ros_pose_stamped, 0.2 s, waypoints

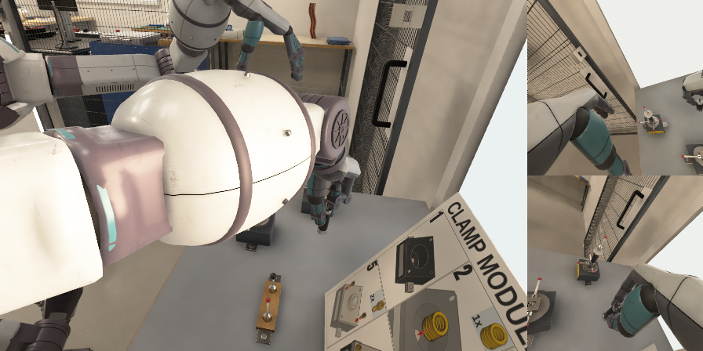R 828 -266 127, 0 0 -100, 86 50 0, 4, tips 22 41 153, 24 76 155, 9 56 79. L 774 14 335, 0 0 -100, -100 0 0, 119, tips 21 14 152, 30 -130 154, 6 -130 154. Base. Camera 582 -694 496, 22 83 -52, 97 -24 3
right_pose: {position: {x: 0.8283, y: -0.2663, z: 0.1270}, orientation: {x: -0.499, y: -0.867, z: -0.001, w: 0.000}}
right_gripper: {position: 0.0045}
right_thumb: {thumb_x: 0.0216, thumb_y: 0.0410, thumb_z: 0.1527}
right_index: {index_x: 0.0243, index_y: 0.0758, index_z: 0.1546}
right_middle: {middle_x: 0.0087, middle_y: 0.0559, middle_z: 0.0786}
left_pose: {position: {x: 0.7742, y: 0.0142, z: 0.3345}, orientation: {x: 0.707, y: -0.707, z: 0.000, w: 0.000}}
left_gripper: {position: 0.1190}
left_thumb: {thumb_x: 0.0214, thumb_y: 0.0135, thumb_z: 0.1519}
left_index: {index_x: 0.0299, index_y: -0.1296, index_z: 0.1536}
left_middle: {middle_x: 0.0058, middle_y: -0.1301, middle_z: 0.1545}
base: {forward: 0.0000, left: 0.0000, turn_left: 0.000}

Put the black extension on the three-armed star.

right_pose: {position: {x: 0.8105, y: -0.2501, z: 0.1380}, orientation: {x: -0.499, y: -0.867, z: 0.003, w: 0.002}}
right_gripper: {position: 0.0000}
right_thumb: {thumb_x: 0.0226, thumb_y: 0.0516, thumb_z: 0.1498}
right_index: {index_x: 0.0254, index_y: 0.0664, index_z: 0.1517}
right_middle: {middle_x: 0.0087, middle_y: 0.0560, middle_z: 0.0785}
left_pose: {position: {x: 0.7742, y: 0.0140, z: 0.3345}, orientation: {x: 0.707, y: -0.707, z: 0.000, w: 0.000}}
base: {forward: 0.0000, left: 0.0002, turn_left: 0.000}
